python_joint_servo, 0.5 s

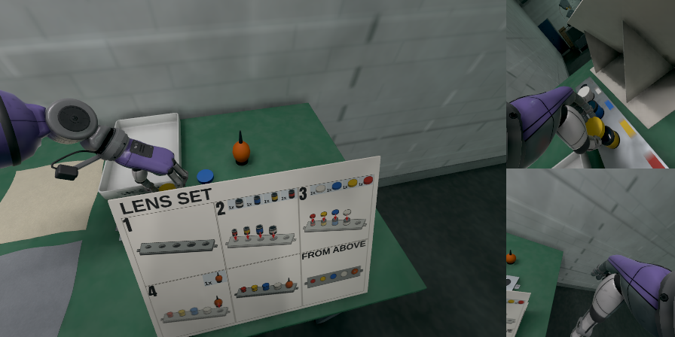R joints 21 128 31 113 114 -69 40, 411 -258 494, 0 0 -100, 100 0 0, 96, tips 15 -12 123, 21 106 124, 4 106 125, -13 107 122. L joints 116 78 -121 109 118 -41 -61, 397 277 100, 0 0 -100, -34 94 0, 34, tips 15 -22 124, 23 -71 125, 6 -70 125, -10 -43 56. Torso joints 474. Base. Head 12 50. Camera 140 16 539, 63 13 -77, 21 -98 0
right.servo_j([0.372, 2.231, 0.546, 1.980, 1.992, -1.205, 0.706])
right.gripper.move(0.096)
right.move_thumb(0.015, -0.012, 0.123)
right.move_index(0.021, 0.106, 0.124)
right.move_middle(0.004, 0.106, 0.125)
right.move_ring(-0.013, 0.107, 0.122)
left.servo_j([2.027, 1.366, -2.109, 1.895, 2.058, -0.708, -1.061])
left.gripper.move(0.034)
left.move_thumb(0.015, -0.022, 0.124)
left.move_index(0.023, -0.071, 0.125)
left.move_middle(0.006, -0.070, 0.125)
left.move_ring(-0.010, -0.043, 0.056)
torso.move(0.474)
base.move(0.000, 0.000, 0.000)
head.move(0.209, 0.874)

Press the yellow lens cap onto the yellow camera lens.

right.servo_j([0.372, 2.232, 0.546, 1.981, 1.992, -1.206, 0.707])
left.servo_j([1.987, 1.381, -2.118, 1.902, 2.052, -0.675, -1.092])
left.gripper.move(0.019)
left.move_thumb(0.019, -0.059, 0.110)
left.move_index(0.022, -0.049, 0.118)
left.move_middle(0.006, -0.050, 0.117)
